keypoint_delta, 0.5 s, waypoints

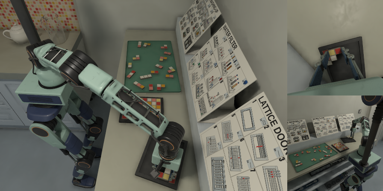R 86 789 313, 0 100 0, -94 0 33, 49. Base. Camera 835, 1 73 69, 100 -1 0

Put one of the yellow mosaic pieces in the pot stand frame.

R500504500494501502506501497 B500500500
